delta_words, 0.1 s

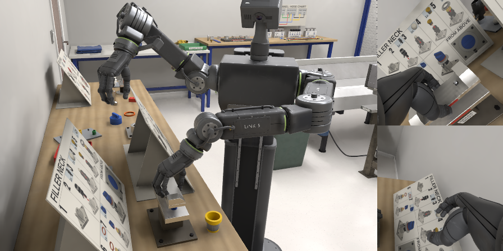R -178 255 792, 0 100 -1, -56 0 -83, 40, tips 13 13 105, 20 65 105, 5 65 105, -9 34 56, -18 33 50. L -43 495 742, 0 100 0, 96 0 28, 38, tips 12 -15 105, 12 -65 105, 2 -66 105, -11 -66 102, -23 -56 91. Base. Camera 618, 0 39 92, 100 -1 0

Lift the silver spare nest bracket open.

R right 1 open 1t500500500i500500500m500500500r500499500l500500500 L up 8 near 2 tipaway 0 close 15t508450471i504531490m501517495r501508498l500495500 B500500500
